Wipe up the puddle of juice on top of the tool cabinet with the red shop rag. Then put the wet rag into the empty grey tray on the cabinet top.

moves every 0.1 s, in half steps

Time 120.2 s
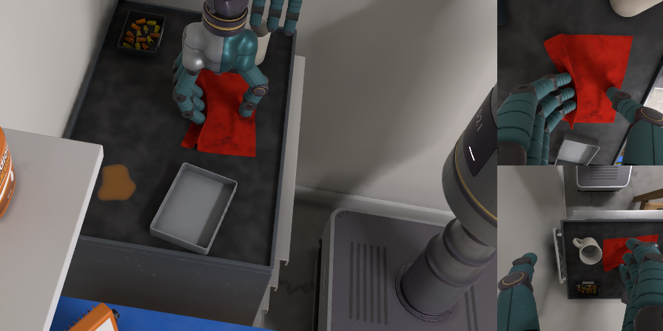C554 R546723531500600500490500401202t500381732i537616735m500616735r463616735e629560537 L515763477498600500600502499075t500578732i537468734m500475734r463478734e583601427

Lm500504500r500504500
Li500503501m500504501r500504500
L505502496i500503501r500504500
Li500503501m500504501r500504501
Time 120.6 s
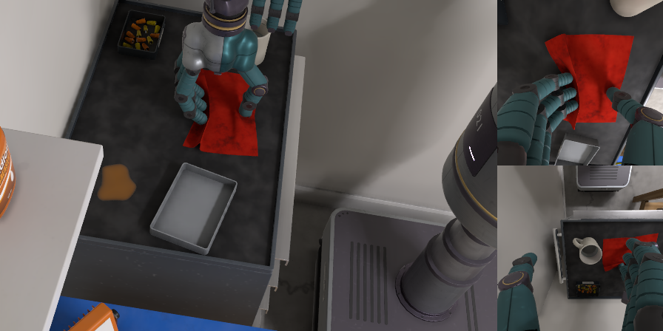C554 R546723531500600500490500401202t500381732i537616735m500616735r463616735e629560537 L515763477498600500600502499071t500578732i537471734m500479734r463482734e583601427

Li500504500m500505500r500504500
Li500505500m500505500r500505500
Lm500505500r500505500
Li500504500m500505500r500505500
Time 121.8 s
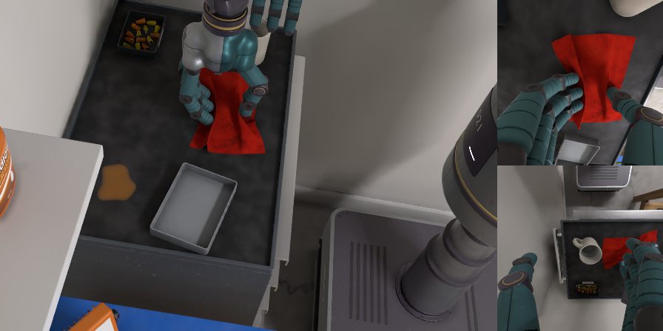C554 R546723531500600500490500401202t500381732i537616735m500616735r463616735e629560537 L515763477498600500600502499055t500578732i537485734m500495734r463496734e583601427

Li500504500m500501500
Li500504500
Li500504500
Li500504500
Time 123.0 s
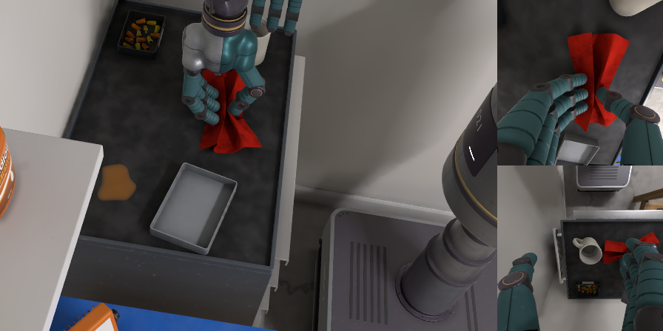C554 R545723531500600500490500401202t500381732i537616735m500616735r463616735e629560537 L515763477499600499600501499015t500550729i537504729m500507728r463508729e583602427

Lt500485498
Lt500488498
Lt500491498i500501500
hold
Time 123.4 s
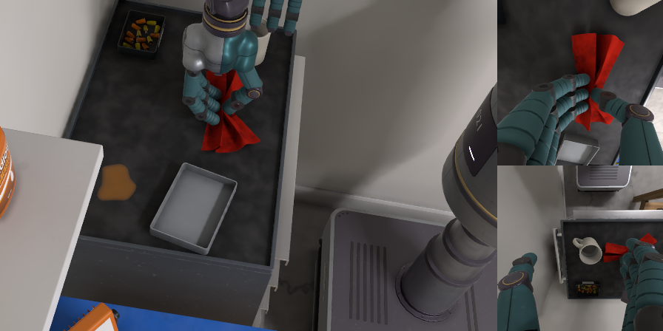C554 R545723531500600500490500401202t500381732i537616735m500616735r463616735e629560537 L515763477498600499600501499002t500537727i537508728m500507729r463508729e583601427

Lt500496499
Lt500496499
hold
hold
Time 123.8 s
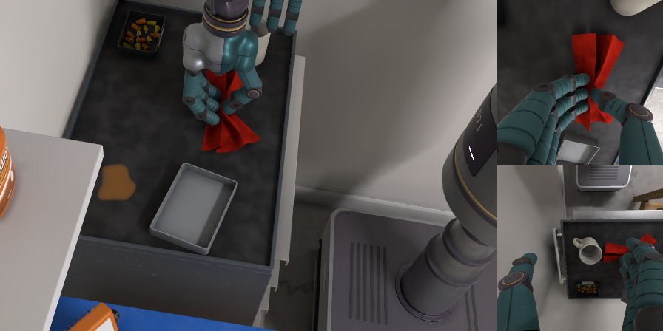C554 R545723531500600500490500401202t500381732i537616735m500616735r463616735e629560537 L515763477498600499600502499001t500536727i537508729m500507729r463508729e584601427

hold
L504492498
L504476498
L501454497
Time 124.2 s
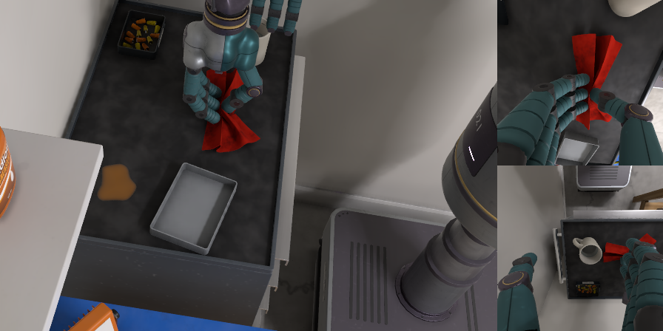C554 R545723531500600500490500401202t500381732i537616735m500616735r463616735e629560537 L515761477498600500600502499001t500536727i537508729m500506729r463508729e584600427

L498428494501500502500
L496410491
L493398488501500502500
L487398479501500502500
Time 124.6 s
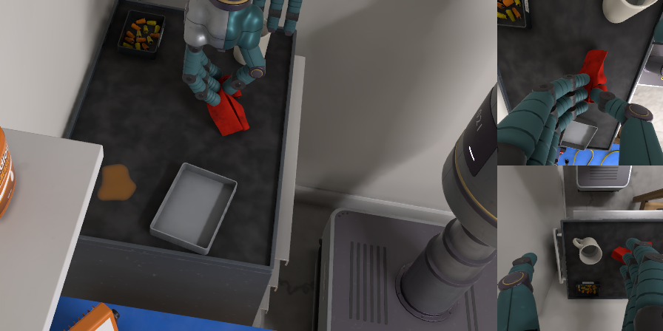C554 R546723531500600500490500401202t500381732i537616735m500616735r463616735e629560537 L514743475495600501600505499001t500536727i537508729m500506729r463508729e589589423

L471412462499500503500
L454432443
L441464427500500500500
L434492419501500502500
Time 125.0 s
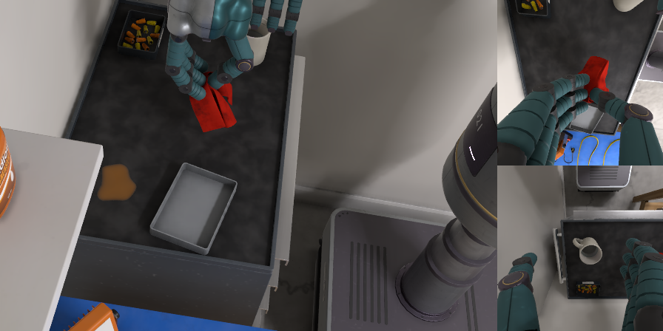C554 R546723531500600500490500401202t500381732i537616735m500616735r463616735e629561537 L504731464494600500600506498001t500536727i537508729m500506729r463508729e592584416

L431508414e469544457
L432510416500500504500e470546459
L434510415
L435510417500500506500
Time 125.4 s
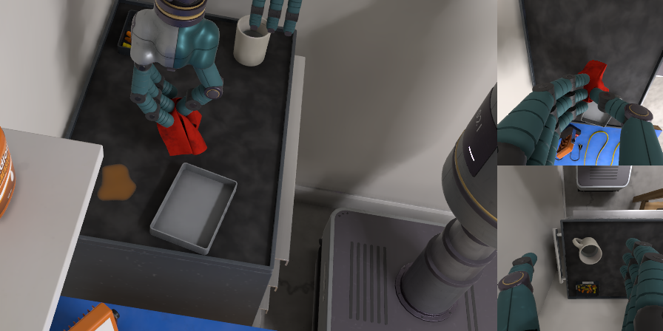C554 R545723531500600500490500401202t500381732i537616735m500616735r463616735e629560537 L491734449493600500600507498001t500536727i537508729m500506729r463508729e587592407

L433508418500500506500
L434510419500500506500
L434510421500498506500
L438508426499498507500
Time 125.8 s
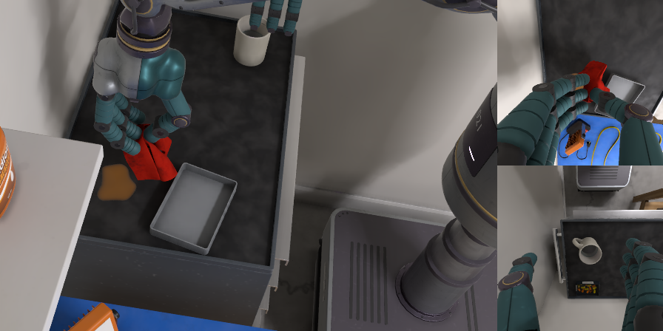C554 R545723531500600500490500401202t500381732i537616735m500616735r463616735e629560537 L475736430491600501600509499001t500536727i537508729m500506729r463508729e582601401

L454506441499500507500
L468504459
L484500478
hold
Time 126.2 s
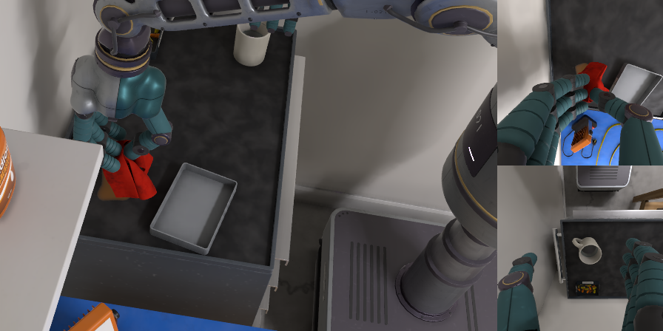C554 R545723531500600500490500401202t500381732i537616735m500616735r463616735e629560537 L469737423489599501599511498001t500536727i537508729m500506729r463508729e580608397

hold
hold
L504496500499500503500
hold
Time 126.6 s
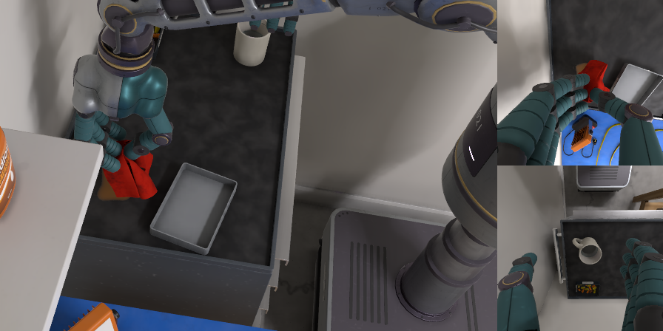C554 R545723531500600500490500401202t500381732i537616735m500616735r463616735e629560537 L469738423488599500599512498001t500536727i537508729m500506729r463508729e580606397

hold
hold
hold
hold
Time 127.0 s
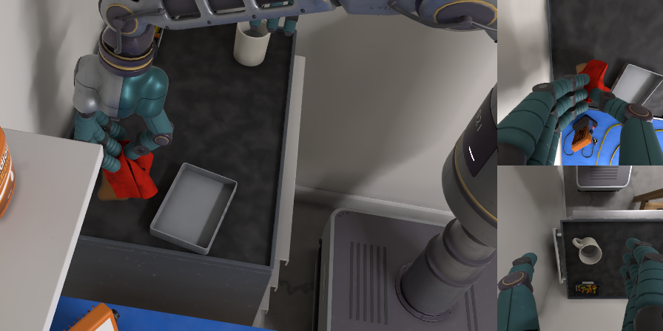C554 R545723531500600500490500401202t500381732i537616735m500616735r463616735e629560537 L469738423487599500599513498001t500536727i537508729m500506729r463508729e580606397

L502496499
hold
hold
hold
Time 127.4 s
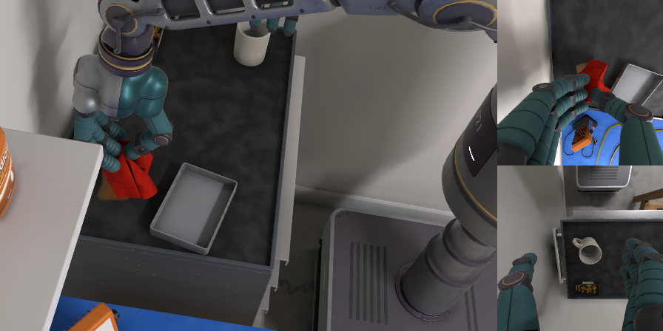C554 R545723531500600500490500401202t500381732i537616735m500616735r463616735e629560537 L469738423487599500599513498001t500536727i537508729m500506729r463508729e580606397

hold
hold
hold
L496520500502500504500
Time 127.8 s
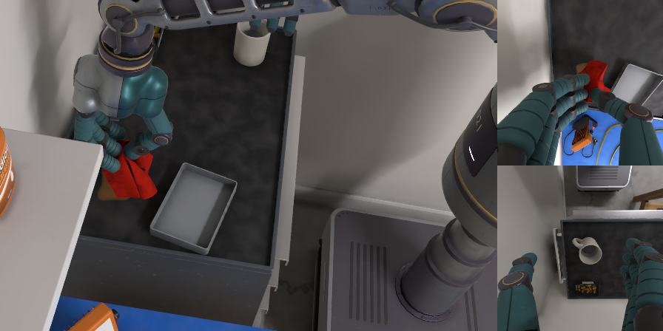C554 R545723531500600500490500401202t500381732i537616735m500616735r463616735e629560537 L469738423487599500599513498001t500536727i537508729m500506729r463508729e580606398

L487546501
L487576501500500504500
L491588504500500506500
L502584506
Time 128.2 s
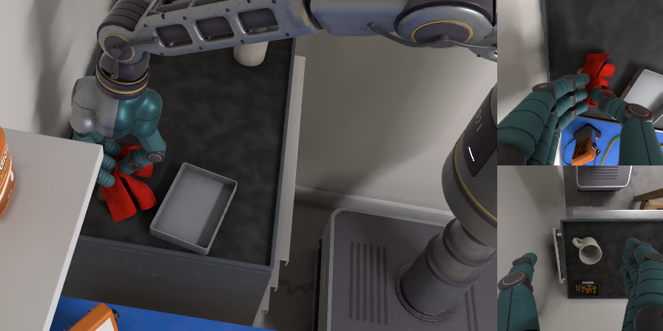C554 R545723531500600500490500401202t500381732i537616735m500616735r463616735e629560537 L466751423485599501599515498001t500536727i537508729m500506729r463508729e577615399

L511568511
L506544519
L497528523
L476510510
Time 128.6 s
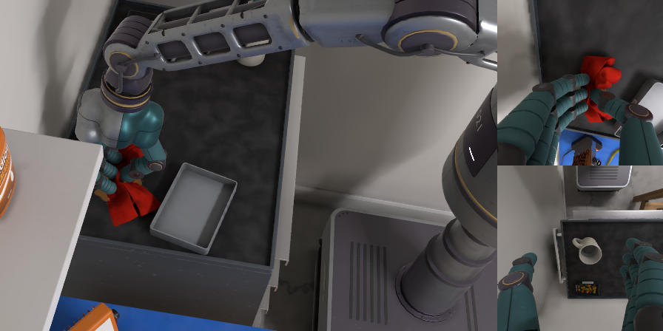C554 R546723531500600500490500401202t500381732i537616735m500616735r463616735e629560537 L466762427484599501599516498001t500535727i537508729m500506730r463508729e575621401

L463502490
L470504460
L491502443
L520502439
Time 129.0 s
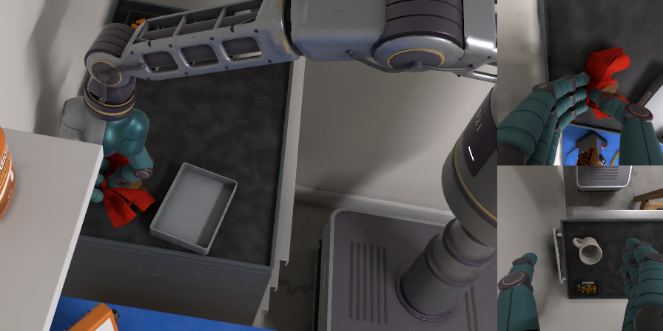C554 R545723531500600500489500401202t500381732i537616735m500616735r463616735e629560537 L461762420485599501599515498001t500535727i537508729m500505730r463508729e573628400

L544502451t500498500
L561500479e515452468
L566500507
L558502539
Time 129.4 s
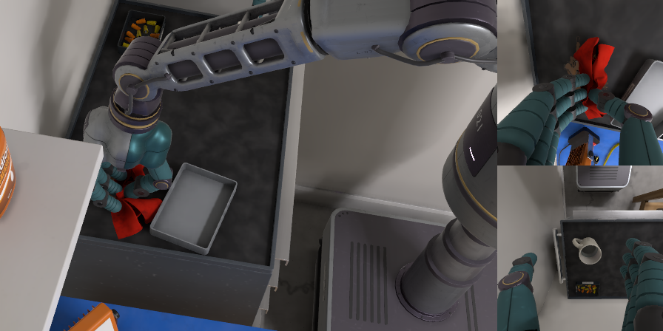C554 R546723531500600500489500401202t500381732i537616735m500616735r463616735e629560537 L471762417483598501598518498001t500534727i537508729m500505730r463508729e577616393

L539502562
L512502575
L487502573
L461502558
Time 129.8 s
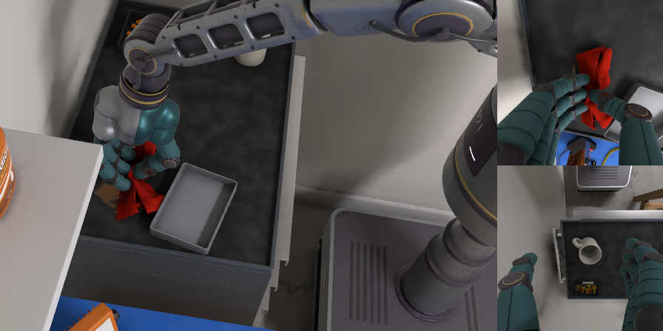C554 R545723531500600500490500401202t500381732i537616735m500616735r463616735e629560537 L473762429483599501599517498001t500534727i537508729m500505730r463508729e577614401

L444502537
L435502506
L438502476
L450502447
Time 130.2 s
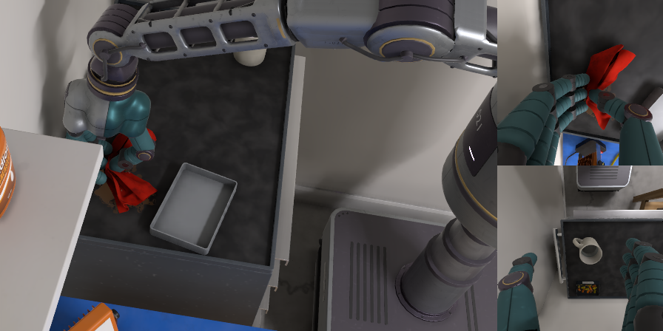C554 R545723531500600500490500401202t500381732i537616735m500616735r463616735e629560537 L461763432486599500599514498001t500534727i537508729m500505730r463508729e573630406

R503496497 L469500433
L493500422
L516500424
L541500433
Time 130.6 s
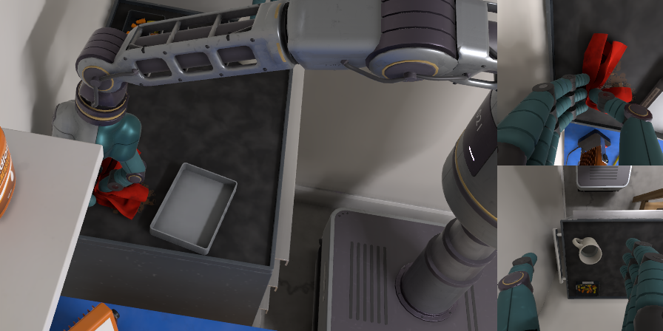C554 R545723531500600500489500401202t500381732i537616735m500616735r463616735e629560537 L458762417484599501599516498001t500534727i537508729m500505730r463508729e573632399

L560502451
R503496501 L571502479
L575500508
L566502537
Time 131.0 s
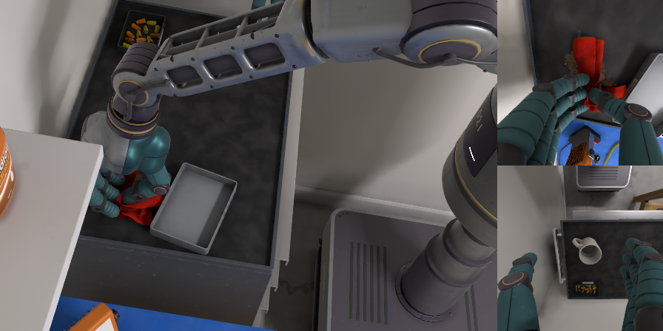C554 R546723531500600500490500401202t500381732i537616735m500616735r463616735e629560537 L469762414482598502598518498001t500533727i537508729m500504730r463508729e577616392

L550502557e503484527
L527502573e494508542
L505502578t500499500e488526549
L481502573e480548550
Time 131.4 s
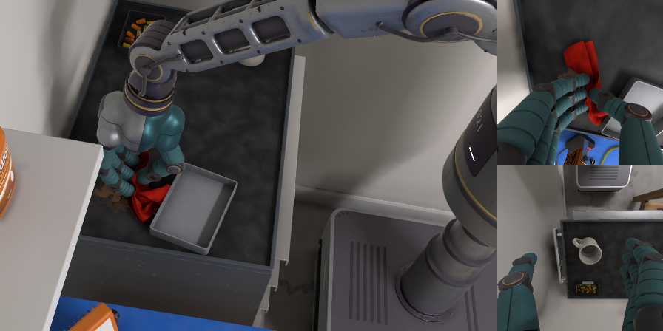C554 R546723531500600500490500401202t500381732i537616735m500616735r463616735e629560537 L474762428483599501599517498001t500534727i537508729m500504730r463508729e578612399

R502498499 L461502562e478564546
L443502539
L432502513
L435502480
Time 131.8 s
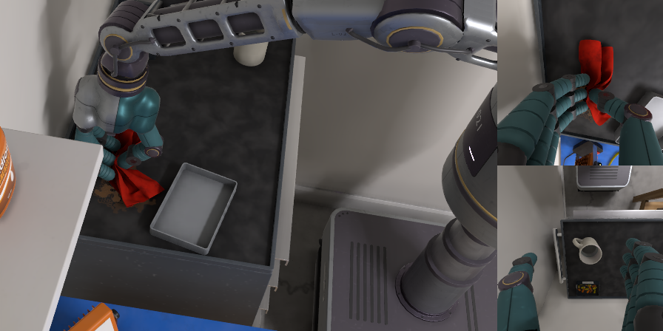C554 R545723531500600500489500401202t500381732i537616735m500616735r463616735e629560537 L463763434486599501599514498001t500534727i537508729m500505730r463508729e574625407

L445502456
L464500435
L483500425
L509500423
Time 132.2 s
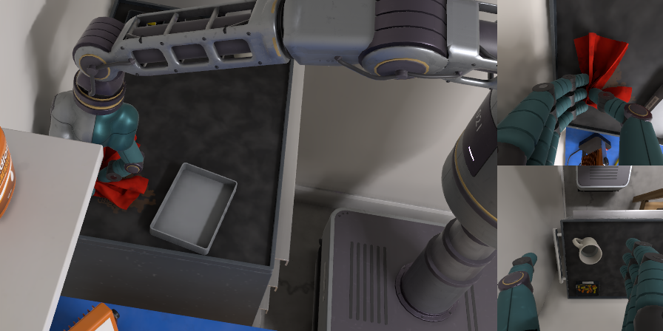C554 R545723531500600500489500401202t500381732i537616735m500616735r463616735e629560537 L456762424485599501599515498001t500534727i537508729m500504730r463508729e572635403

L529500429
L552500443
R503496501 L568500465
L573500498
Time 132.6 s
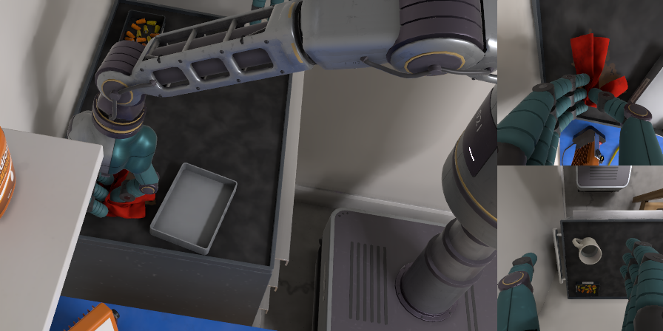C554 R546723531500600500489500401202t500381732i537616735m500616735r463616735e629560537 L464762413483599501598517498001t500533727i537508729m500504730r463508729e575622393

L569502530
L552502556
L531502569
L501502575
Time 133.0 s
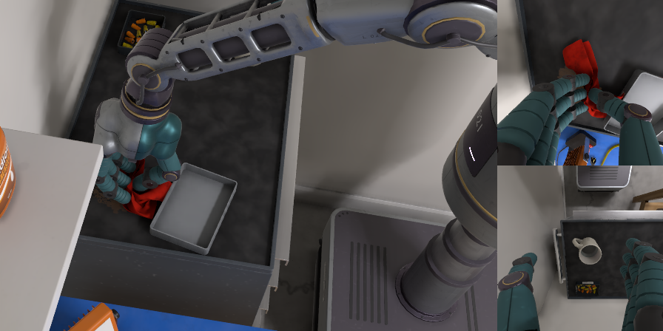C554 R546723531500600500490500401202t500381732i537616735m500616735r463616735e629561537 L474762423483598501598517498001t500533727i537508729m500504730r463508729e578612397

L479502568
R502498499 L455502547
L440502523
L440502486
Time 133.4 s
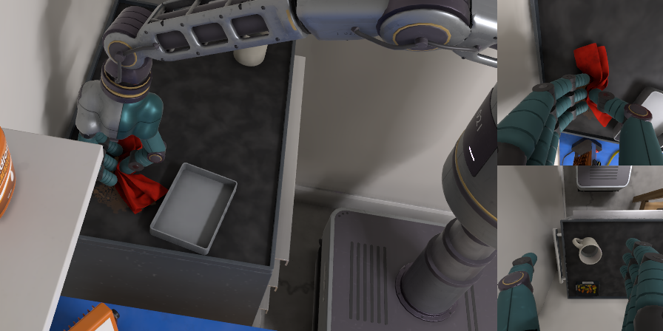C554 R545723531500600500490500401202t500381732i537616735m500616735r463616735e629560537 L464762431485599501599515498001t500534727i537508729m500504730r463508729e574623405

L451500456
L476500432
L504500427
L534494436e509464444
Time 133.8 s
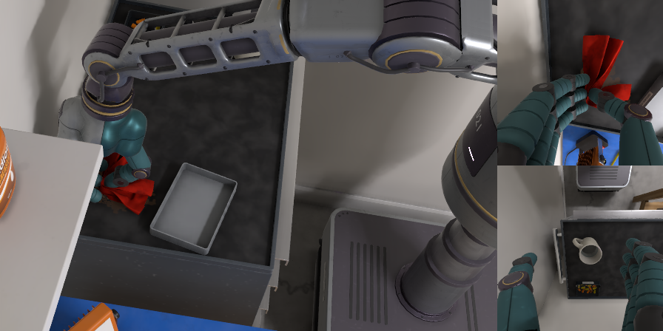C554 R545723531500600500489500401202t500381732i537616735m500616735r463616735e629560537 L460762421485599501599515498001t500534727i537508729m500504730r463508729e573629401

L553482451500502500500
R502496499 L544444475498506496500
L524404490499510492500
L513380501497512488500
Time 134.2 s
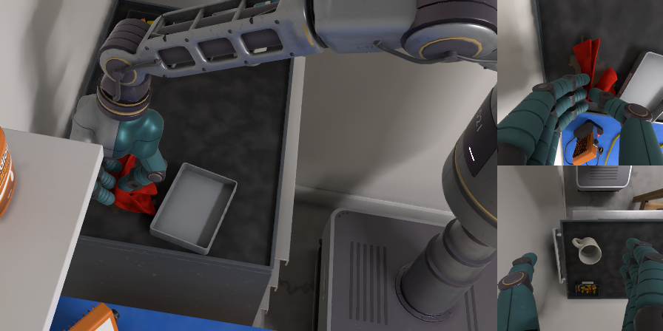C554 R545723531500600500490500401202t500381732i537616735m500616735r463616735e629560537 L468750415486599501599514493001t500534727i537508729m500505730r463508729e577615393

R503498503 L519382499498512486500
L543396499498512486500
L569414499498512486500
L594444502497512488500
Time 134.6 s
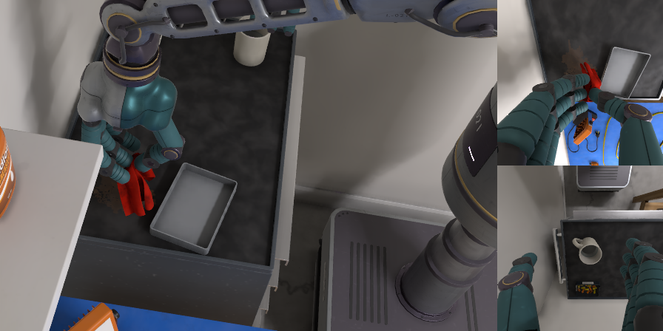C554 R545723531500600500490500401202t500381732i537616735m500616735r463616735e629560537 L478732414493600501599507485001t500534727i537508729m500505730r463508729e583602390

R504496498 L601470503497512488500
R502496499 L590488501499510487500
L564494501500506489500
L532496499
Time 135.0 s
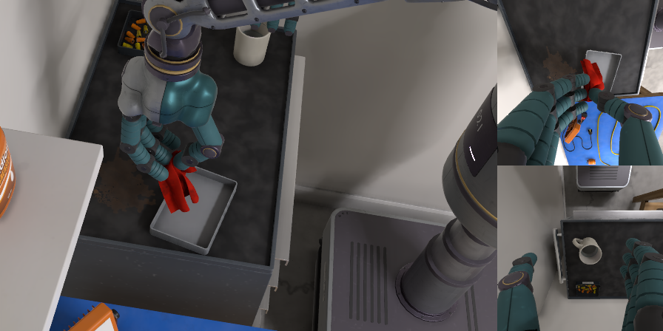C554 R546723531500600500489500401202t500381732i537616735m500616735r463616735e629560537 L494730415497600500598503479001t500534727i537508729m500505730r463508729e590589387

L513498501
L502496499500500494500
hold
hold
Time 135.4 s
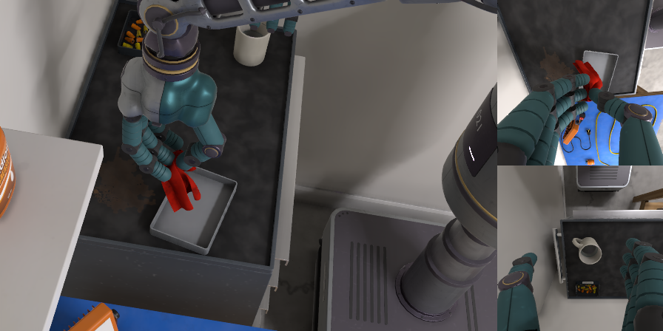C554 R545723531500600500490500401202t500381732i537616735m500616735r463616735e629560537 L494730415500600500598500479001t500534727i537508729m500505730r463508729e590590387

L504496500
hold
hold
L503496503
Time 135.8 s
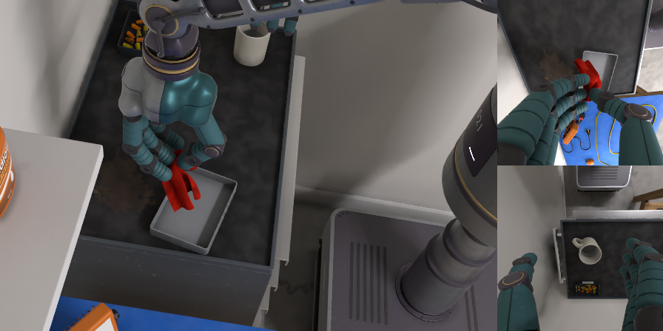C554 R545723531500600500490500401202t500381732i537616735m500616735r463616735e629560537 L494730415500600500598500479001t500534727i537508729m500505730r463508729e590590387

hold
L503496503
hold
hold
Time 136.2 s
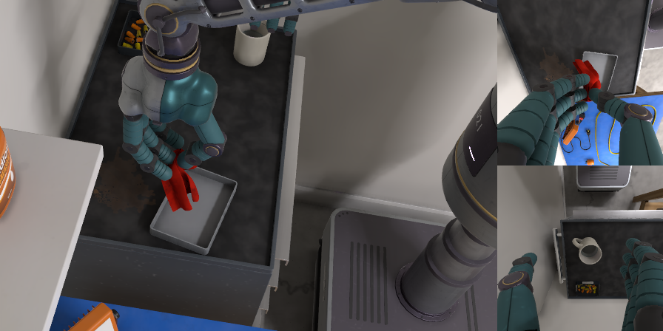C554 R545723531500600500490500401202t500381732i537616735m500616735r463616735e629560537 L495730415500600500598500479001t500534727i537508729m500505730r463508729e590590388

hold
hold
hold
hold
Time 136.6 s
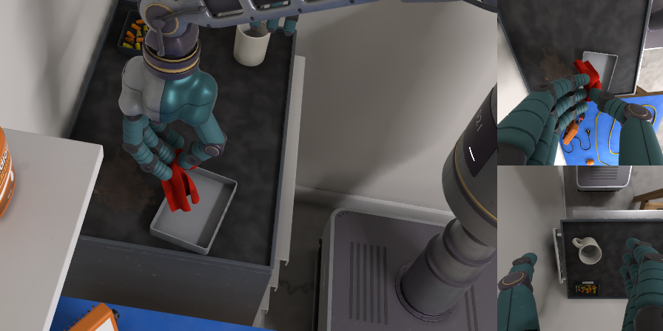C554 R545723531500600500490500401202t500381732i537616735m500616735r463616735e629560537 L495730415500600500598500479001t500534727i537508729m500505730r463508729e590590388

hold
hold
hold
hold
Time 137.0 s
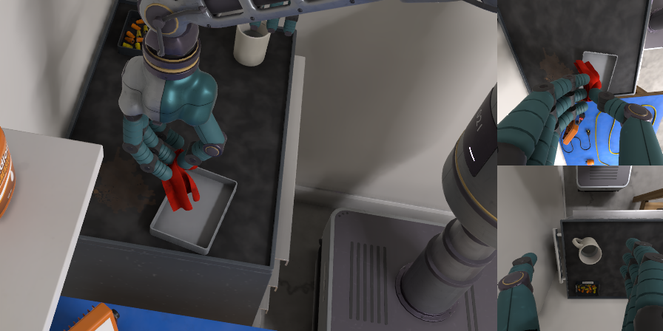C554 R545723531500600500490500401202t500381732i537616735m500616735r463616735e629560537 L495730415500600500598500479001t500534727i537508729m500505730r463508729e590590388

hold
hold
hold
hold
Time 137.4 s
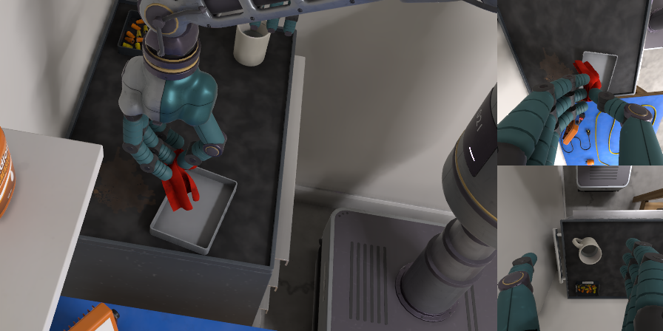C554 R545723531500600500490500401202t500381732i537616735m500616735r463616735e629560537 L495730415500600500598500479001t500534727i537508729m500505730r463508729e590590388

hold
hold
hold
hold
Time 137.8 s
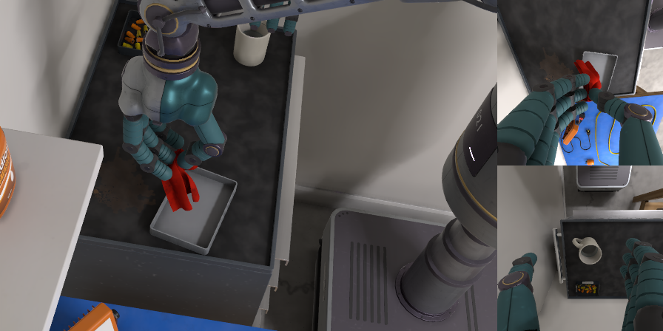C554 R545723531500600500490500401202t500381732i537616735m500616735r463616735e629560537 L495730415500600500598500479001t500534727i537508729m500505730r463508729e590590388

hold
L479496502500498504500
L453496502500496511500
L422496505502494514500
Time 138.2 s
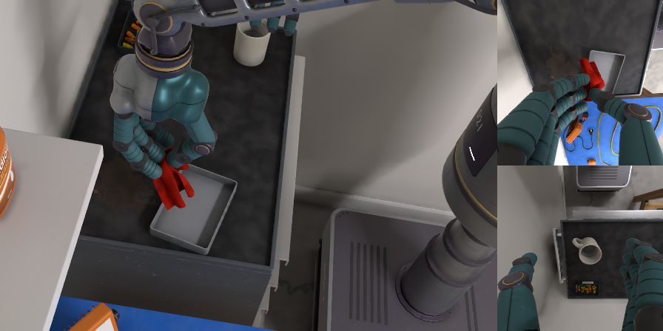C554 R545723531500600500490500401202t500381732i537616735m500616735r463616735e629560537 L488730416496600500598504481001t500534727i537508729m500505730r463508729e589591389

L405498505501492519500
L393500508502492521500
L393506508502492521500
L405526507501494519500
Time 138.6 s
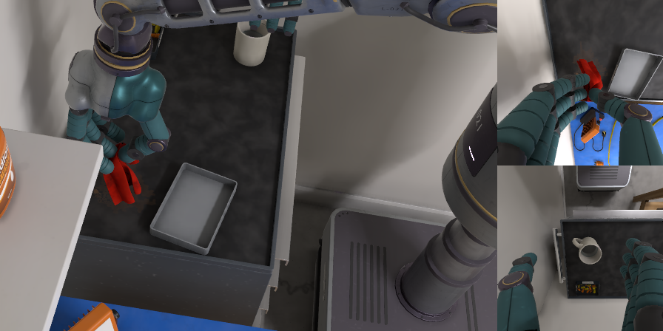C554 R545723531500600500490500401202t500381732i537616735m500616735r463616735e629560537 L466731417486599501598514486001t500534727i537508729m500505730r463508729e582603393

L422554507501494517500
L452582505499496513500e471580514
L479594502
L498594501
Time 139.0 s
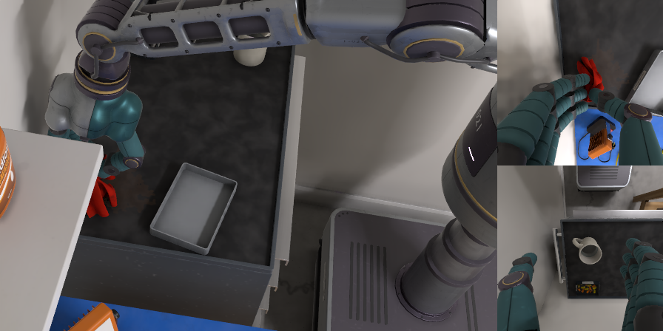C554 R545723531500600500490500401202t500381732i537616735m500616735r463616735e629560537 L457746418482598500598518489001t500534727i537508729m500505730r463508729e576619397

L503582501
L504560505
L503542507
L501524508
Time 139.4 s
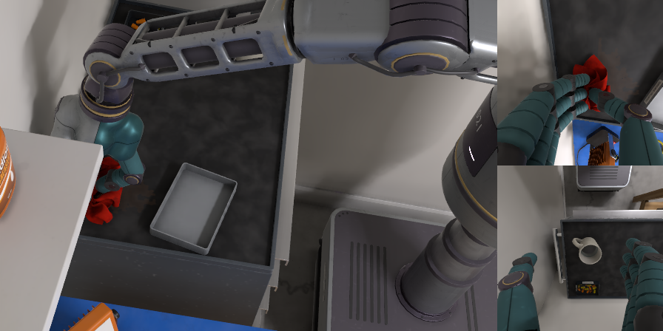C554 R545723531500600500490500401202t500381732i537616735m500616735r463616735e629560537 L456760419480598500597520489001t500534727i537508729m500505730r463508729e574626398

L500520506
L497510493
L494502476
L503502466501500502500
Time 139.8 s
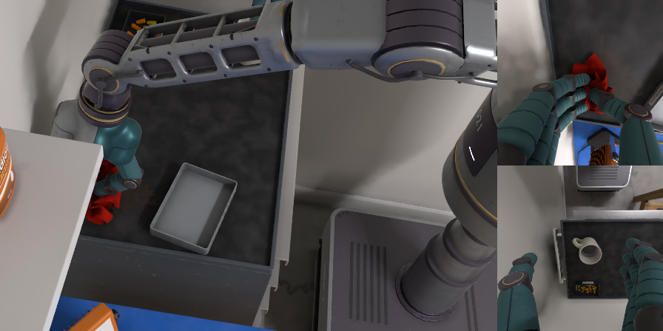C554 R546723531500600500490500401202t500381732i537616735m500616735r463616735e629560537 L455762417480598500597520488001t500534727i537508729m500505730r463508729e573629398

L515502470
L523502493
L521502519
L514502538
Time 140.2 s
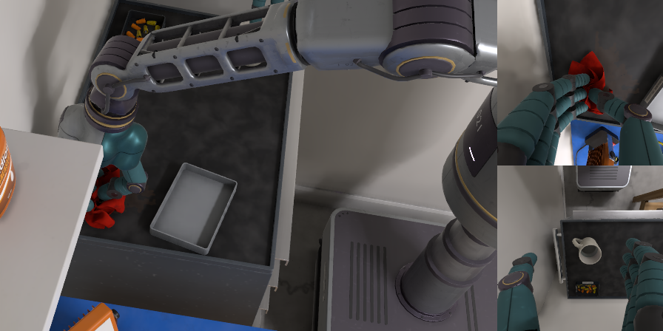C554 R546723531500600500489500401202t500381732i537616735m500616735r463616735e629560537 L458762417479598501597521489001t500533727i537508729m500504730r463508729e574625395

R503498501 L504502542
L492502527
L483502511
L486502487
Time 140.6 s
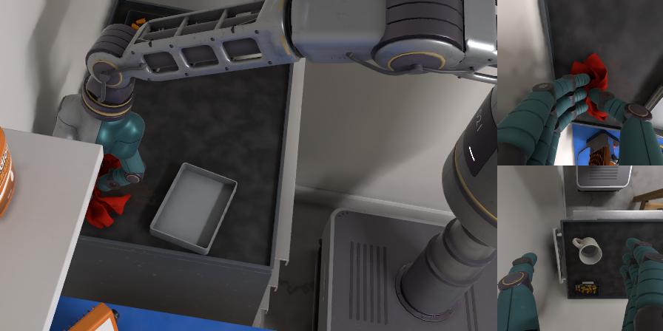C554 R546723531500600500490500401202t500381732i537616735m500616735r463616735e629560537 L456762421480598500597520488001t500534727i537508729m500504730r463508729e573628399

R501496497 L494500470
R501496497 L509500464
L522496469
L527478478499502498500
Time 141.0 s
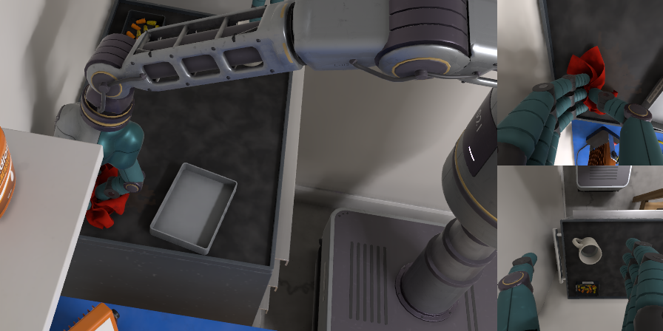C554 R545723531500600500489500401202t500381732i537616735m500616735r463616735e629560537 L457762415479598501597521488001t500534727i537508729m500504730r463508729e574627396

R503496501 L527452487500504496500
L518416497499506492500
L515392500499508487500
L520382502498508486500
